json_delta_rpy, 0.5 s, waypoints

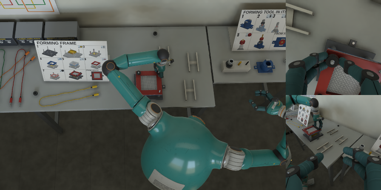R 399 -217 321, 23 86 -45, 97 -24 4, 40, tips 0 -29 146, 12 28 146, -12 28 146. L 377 330 101, -1 0 -100, -72 -70 0, 21, tips 0 19 146, 12 -19 147, -12 -18 147. Base. Camera -351 137 1784, 31 12 -94, 47 -88 4

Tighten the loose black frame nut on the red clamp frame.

{"right": {"position": {"x": -0.1, "y": 0.0, "z": 0.0}, "thumb": {"thumb_x": 0.0, "thumb_y": 0.2, "thumb_z": 0.0}, "index": {"index_x": 0.0, "index_y": -0.6, "index_z": 0.0}, "middle": {"middle_x": 0.0, "middle_y": 0.2, "middle_z": 0.0}}, "left": {"position": {"x": 4.6, "y": 1.0, "z": 0.6}, "rotation": {"roll": 0.0, "pitch": 0.1, "yaw": -0.6}, "grip": 0.02, "thumb": {"thumb_x": 0.0, "thumb_y": -21.6, "thumb_z": -9.5}, "index": {"index_x": 0.0, "index_y": 17.8, "index_z": -6.7}, "middle": {"middle_x": 0.0, "middle_y": 16.8, "middle_z": -6.4}}, "base": {"forward": 0.0, "left": -0.1, "turn_left": 0.0}}
